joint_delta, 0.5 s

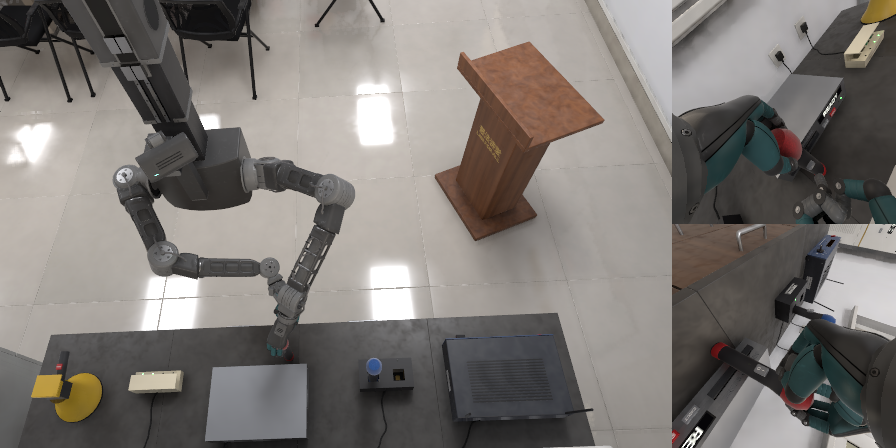R joints 81 -20 -108 71 -163 66 -165, 526 275 165, 87 -28 -41, 23 96 -17, 0, tips 21 44 80, 18 46 124, 6 44 74, -10 40 66. L joints -50 130 31 103 107 -24 8, 583 264 204, -1 -2 -100, -87 50 0, 44, tips 16 -19 124, 21 -78 125, 3 -78 125, -12 -71 122. Torso joints 359. Base. Camera 1010 521 1716, -50 -3 -87, 4 100 -6

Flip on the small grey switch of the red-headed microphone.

R488500485482489482510500t500500500i500501501m500500500r500500500 L499501499500499502501485t504461485i499526493m501516496r500501500 B500500500
